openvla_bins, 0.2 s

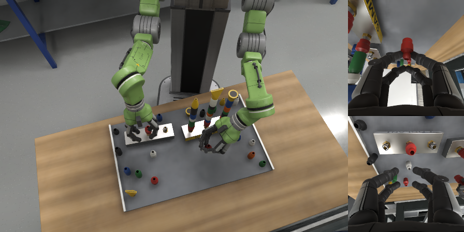R -108 64 911, 9 65 75, 97 -22 7, 29, tips 18 -22 146, 18 22 147, -18 22 146, -18 -22 146. L 117 111 921, -60 57 56, 39 82 -41, 13, tips 18 16 146, 18 -13 146, -18 -6 146, -18 6 146. Base. Camera 992, 1 -45 -89

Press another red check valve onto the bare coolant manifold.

120 154 114 127 125 132 57 128 128 128 128 128 128 128 128 128 128 128 128 128 115 95 128 126 127 0 128 127 128 128 130 127 128 130 127 128 126 127 128 128 128
